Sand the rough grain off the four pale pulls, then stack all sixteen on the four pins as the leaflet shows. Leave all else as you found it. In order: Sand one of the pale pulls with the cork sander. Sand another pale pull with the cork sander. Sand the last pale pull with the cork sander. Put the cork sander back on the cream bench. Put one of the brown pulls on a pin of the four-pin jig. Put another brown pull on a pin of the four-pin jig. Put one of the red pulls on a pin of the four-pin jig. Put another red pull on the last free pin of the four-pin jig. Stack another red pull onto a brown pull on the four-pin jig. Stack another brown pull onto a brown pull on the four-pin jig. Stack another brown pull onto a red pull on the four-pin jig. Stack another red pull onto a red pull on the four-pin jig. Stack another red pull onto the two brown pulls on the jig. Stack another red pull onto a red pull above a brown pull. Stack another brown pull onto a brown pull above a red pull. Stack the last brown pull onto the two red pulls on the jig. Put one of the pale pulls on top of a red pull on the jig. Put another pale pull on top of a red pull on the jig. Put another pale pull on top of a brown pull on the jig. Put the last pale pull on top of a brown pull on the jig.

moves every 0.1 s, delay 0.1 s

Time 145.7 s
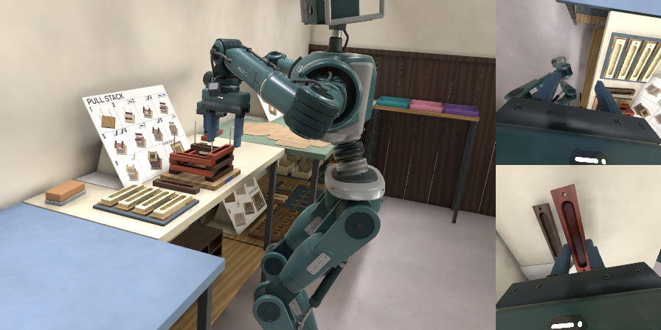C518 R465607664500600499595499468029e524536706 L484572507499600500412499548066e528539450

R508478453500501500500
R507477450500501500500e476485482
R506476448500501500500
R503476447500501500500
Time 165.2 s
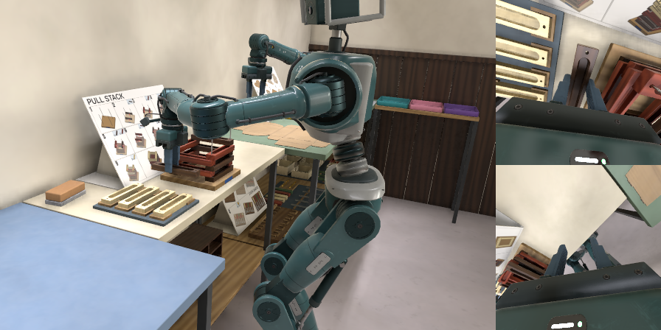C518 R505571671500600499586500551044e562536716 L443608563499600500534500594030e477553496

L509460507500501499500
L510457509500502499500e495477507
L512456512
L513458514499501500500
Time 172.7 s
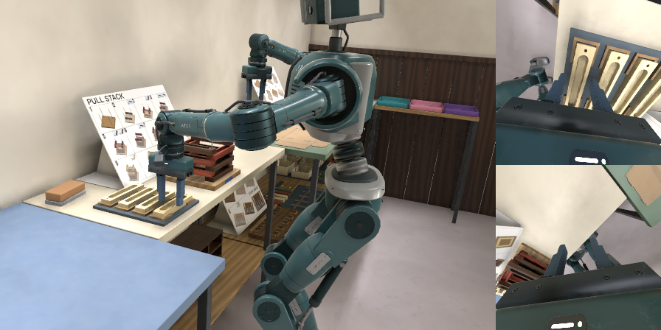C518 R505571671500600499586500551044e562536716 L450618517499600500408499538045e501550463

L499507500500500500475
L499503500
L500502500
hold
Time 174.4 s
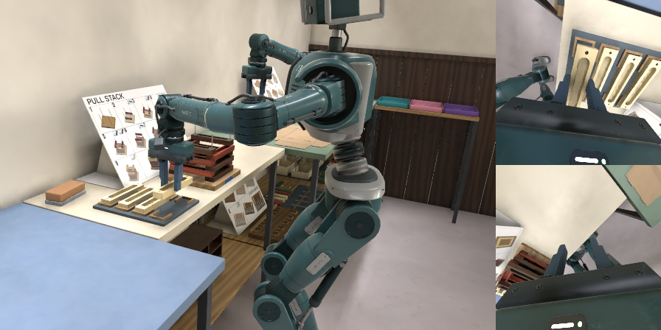C518 R505571671500600499586500551044e562536716 L450607517499600500408499538030e502547462

L501489517
L501484526
L502481531499499500500e481492515
L503478536
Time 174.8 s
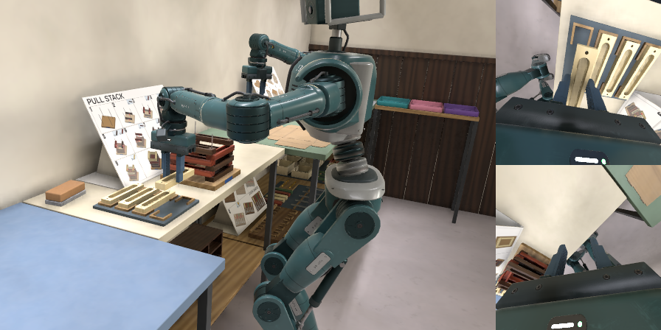C518 R505571671500600499586500551044e562536716 L450602525499600500408499538030e498547465

L503476540
R500500500 L504475543
L505475545
L507476547
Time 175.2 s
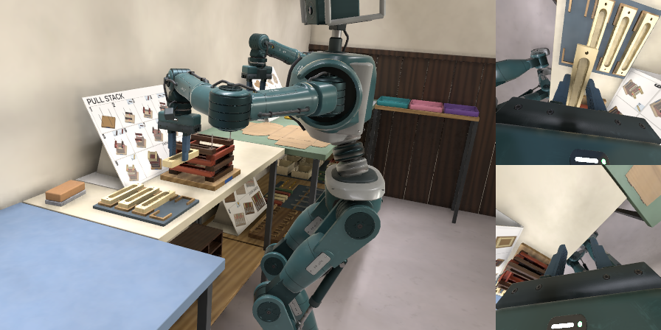C518 R505571671500600499586500551044e562536716 L452592542499600500407499537030e488543474

L509477548
L512479548
L513481548e481489538
L516483547e484486538
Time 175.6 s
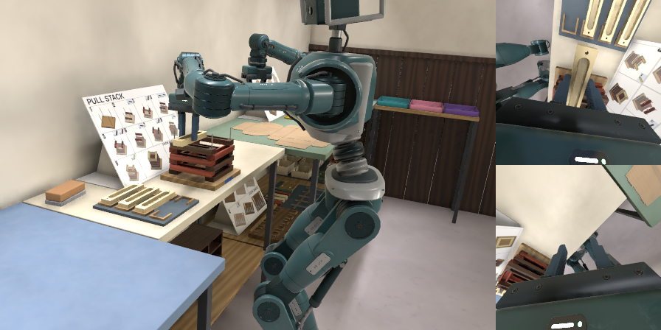C518 R505571671500600499586500551044e562536716 L456583562499600500407500537030e478540489

L518485545
L519488542
L520490539
L520493533
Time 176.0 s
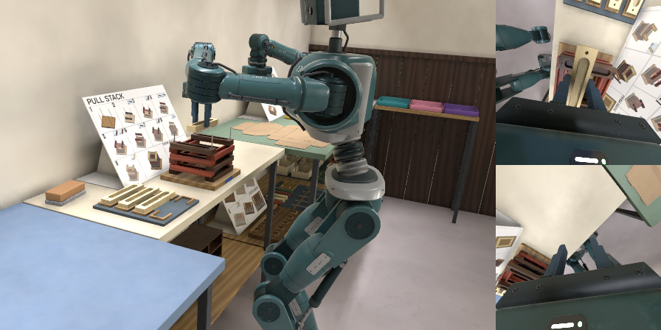C518 R505571671500600499586500551044e562537716 L464577580499600500407500537030e472535505

L518495528
L513497521
L509498514
L505499507
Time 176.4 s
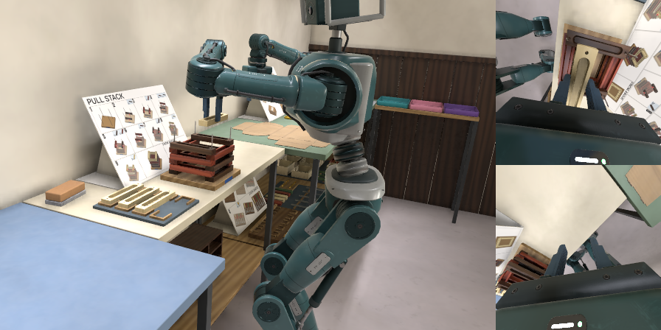C518 R505571671500600499586500551044e562537716 L470575591499600500407500537030e470533517

hold
hold
hold
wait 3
L507501491500501500500
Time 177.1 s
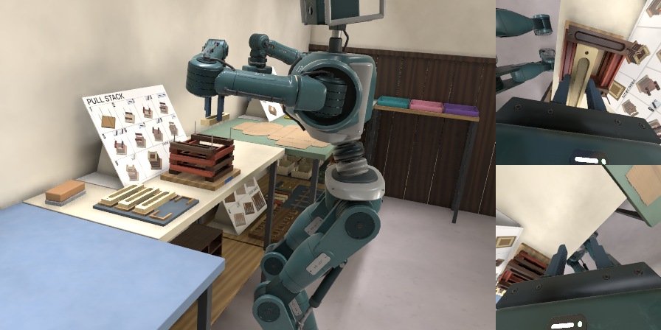C518 R505571671500600499586500551044e562537716 L471575592499600500407499537030e470533519

L514502483
L515504482
L512507487
L507508493
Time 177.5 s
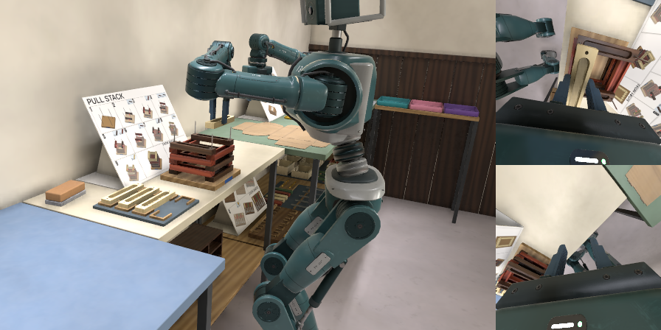C518 R505571671500600499586500551044e562537716 L476576587499600500408499538030e471534513

L502508497
L500509500
L500511500
L500514500
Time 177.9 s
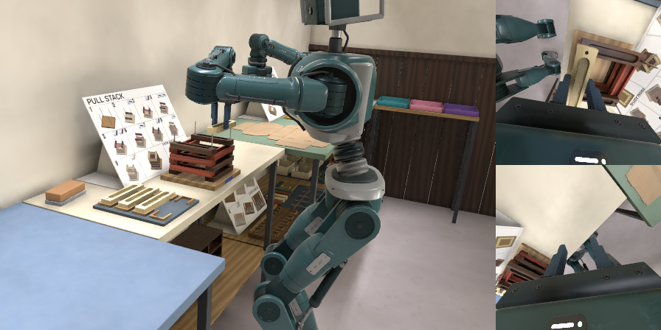C518 R505571671500600499586500551044e562537716 L477580585499600500408500538030e471536512

L500518500e500505498
L500522500e500507498
L500523500e499510498
L500517500e500510499
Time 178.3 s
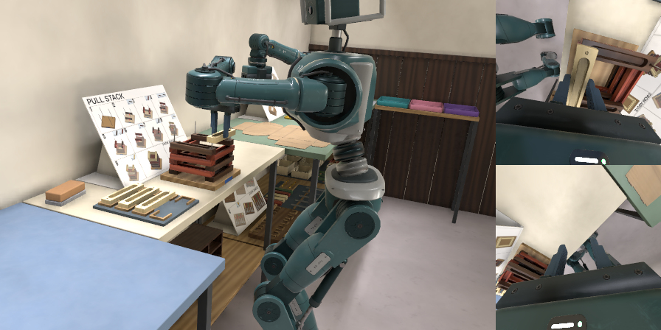C518 R505571671500600499586500551044e562536716 L477588585499600500408500538030e471539511

L500510500500500500515
hold
hold
hold
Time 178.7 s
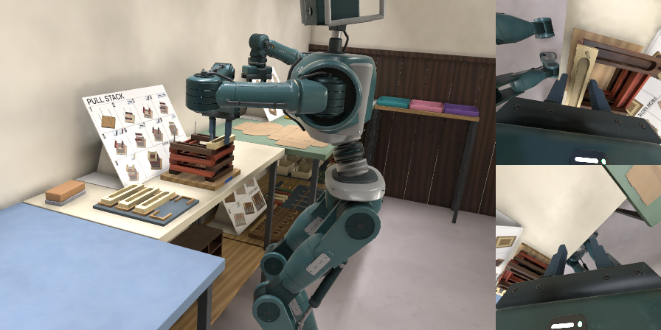C518 R505571671500600499586500551044e562537716 L477592585499600500408499538044e471542511

hold
hold
L500491500
L499483498
L495480490
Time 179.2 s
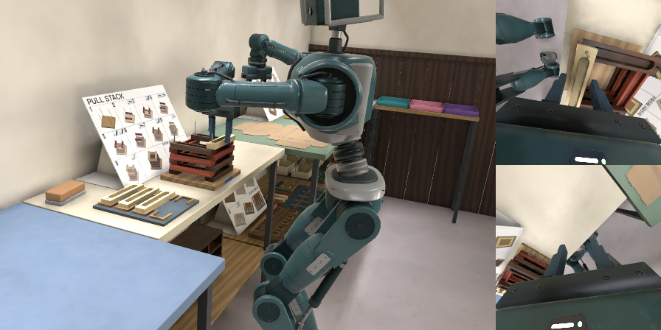C518 R505571671500600499586500551044e562537716 L477589585499600500408499538045e471541511

L492483479
L487488469
L483494463
L479501459
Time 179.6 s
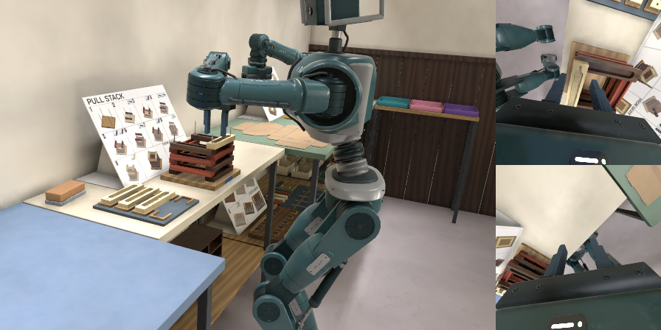C518 R505571671500600499586500551044e562537716 L473583576499600500408499538045e473538503

L476507456
L473514455e518506461
L471519455e520507465
L470523456e520508468
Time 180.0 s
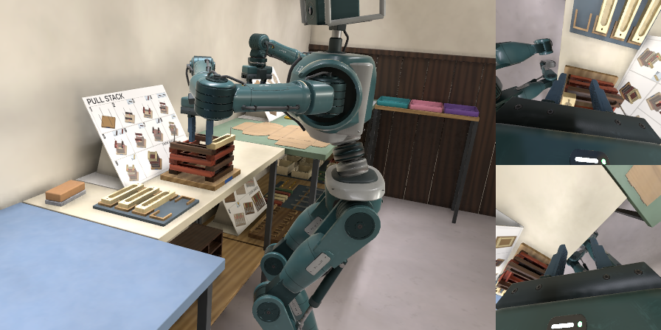C518 R505571671500600499586500551044e562537716 L463587557499600500408499538045e480541487

L471526457500500500500
L470528458
L470529459
L472529462
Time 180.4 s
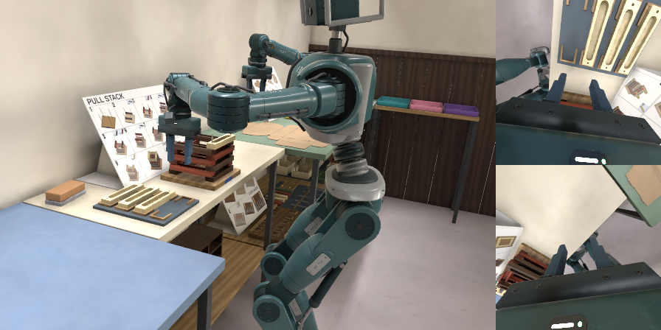C518 R505571671500600499586500551044e562537716 L450598539500600500408500538045e488545475

L474528465
L477527470
L481524476
L488518485
